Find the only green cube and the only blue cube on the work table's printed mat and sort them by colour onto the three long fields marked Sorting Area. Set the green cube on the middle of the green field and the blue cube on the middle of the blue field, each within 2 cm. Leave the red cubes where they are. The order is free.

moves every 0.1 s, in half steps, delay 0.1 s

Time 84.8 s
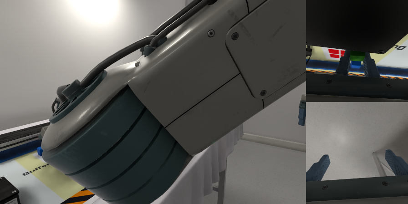C512 R673569433500600500401500484110e687546349 L418567381447579531450500413024e493515286

L520436519
L517448518
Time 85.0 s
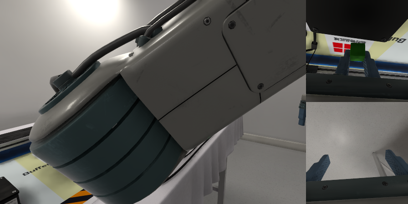C512 R673569433500600500401500484110e687546349 L419563382447579531450500413024e492514285

L512466512
hold
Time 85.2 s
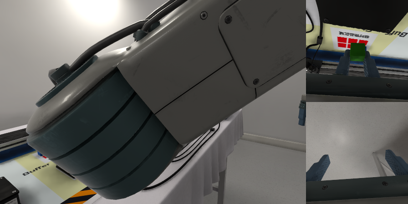C512 R673569433500600500401500484110e687546349 L421558384447579531450500413024e491512286

hold
hold
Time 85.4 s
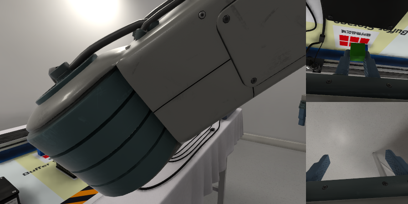C512 R673569433500600500401500484110e687546349 L421558384447579531450500413024e491512286

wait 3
L504494498
L504492498
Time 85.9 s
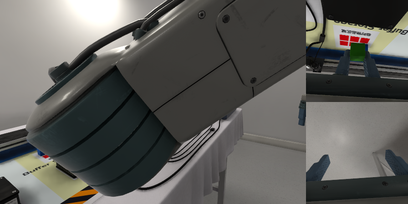C512 R673569433500600500401500484110e687546349 L421558384447579531450500413024e491512286

hold
L504494498
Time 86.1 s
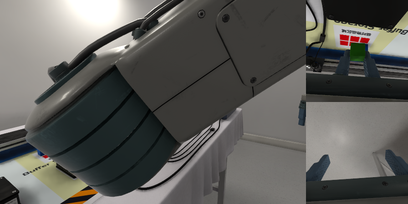C512 R673569433500600500401500484110e687546349 L421557384447579531450500413024e491512286

hold
hold
L518494520500504500500
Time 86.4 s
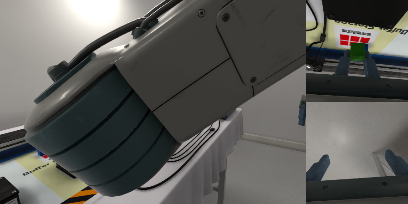C512 R673569433500600500401500484110e687546349 L421557384447579531450500413024e491512286

L534494546500512500500
L553492577500520500500
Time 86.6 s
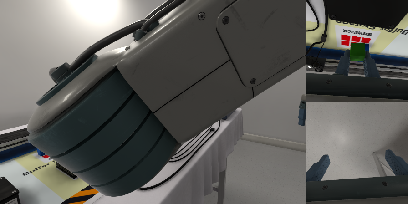C512 R673569433500600500401500484110e687546349 L423557387447579532448500415024e492513288

L565492598500524500500
L571492610500526500500
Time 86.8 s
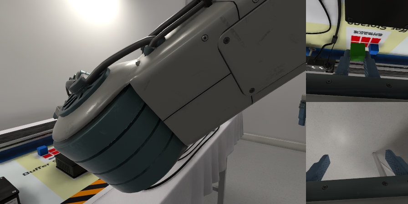C512 R673569433500600500401500484110e687546349 L428557395450579535443500418024e495517293

L575492615503526501500
L576492617503526501500
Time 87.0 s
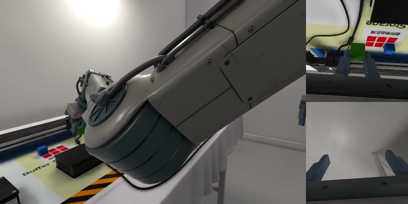C512 R673569433500600500401500484110e687546349 L433557404452579539437500422024e499520301

L579490618501524502500
L578490616500522500500
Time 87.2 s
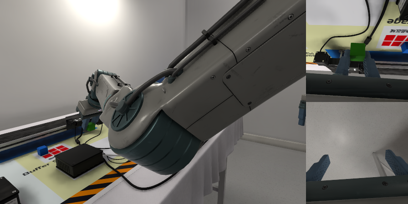C512 R673569433500600500401500484110e687546349 L439556413455579542432500427024e503522308

L580490617500520500500
L580490615500516500500
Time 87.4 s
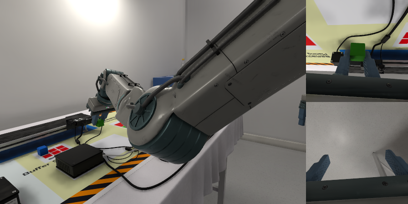C512 R673569433500600500401500484110e687546349 L444556421457579544428500430024e506523313

L580492615500514500500
L577500614500510500500
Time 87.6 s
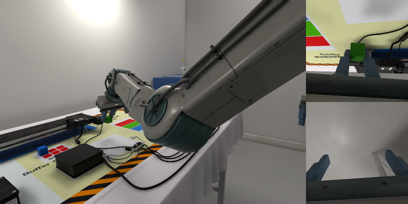C512 R673569433500600500401500484110e687546349 L452556433460579546425500434024e513523326

L576510612500508500500
L573526610501506502500
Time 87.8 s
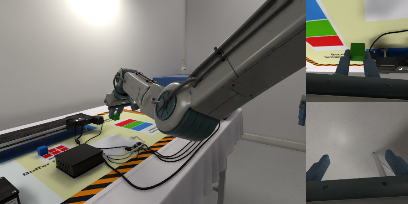C512 R673569433500600500401500484110e687546349 L458557442461579547423500436024e518522334

L569540602
L564548591
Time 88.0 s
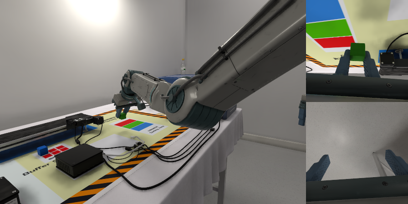C512 R673569433500600500401500484110e687546349 L462559449461579548422500437024e521521338

L556550578
L541546556
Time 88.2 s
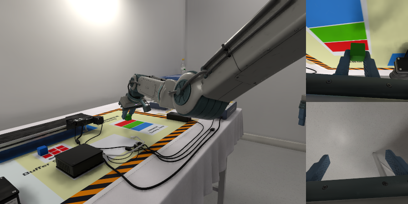C512 R673569433500600500401500484110e687546349 L468564458461579548422500437024e528517349

L528540538
L516528519
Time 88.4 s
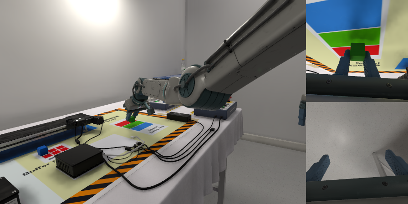C512 R673569433500600500401500484110e687546349 L470568462461579548422500437024e531513354

L508518507500500500515
hold
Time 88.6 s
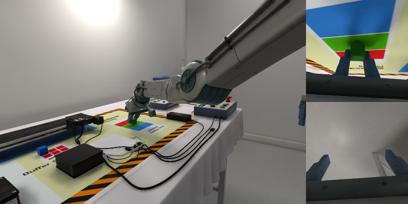C512 R673569433500600500401500484110e687546349 L471570463461579548422500437024e531512356

L504502498
hold
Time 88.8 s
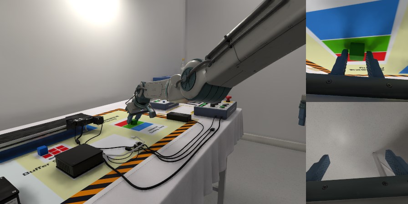C512 R673569433500600500401500484110e687546349 L471571463461579548422500437039e532511356

hold
hold
hold
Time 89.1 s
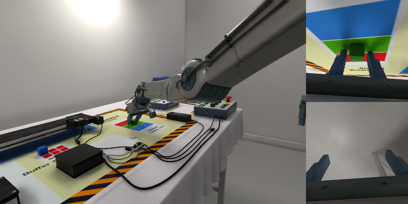C512 R673569433500600500401500484110e687546349 L471571463461579548422500437039e532511356

hold
hold
L500494496
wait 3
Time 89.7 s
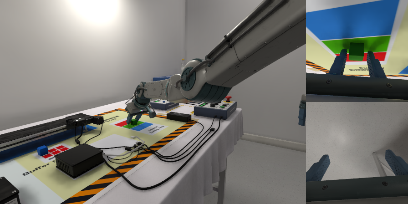C512 R673569433500600500401500484110e687546349 L471571463461579548422500437039e531511356

hold
L509470485
L512442473502500499517
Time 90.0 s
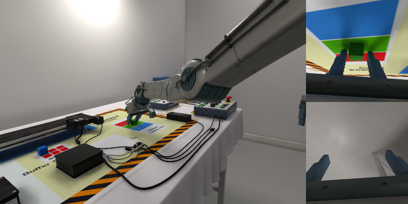C512 R673569433500600500401500484110e687546349 L471571463461579548422500437039e531512355

L495422447
L472416425
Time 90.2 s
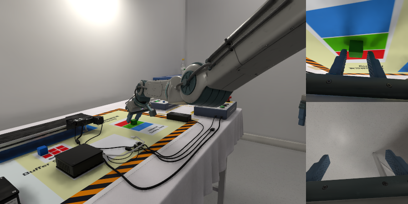C512 R673569433500600500401500484110e687546349 L472566461461579548422500437039e530517350

L443432405500498500500
L423452395497498499500
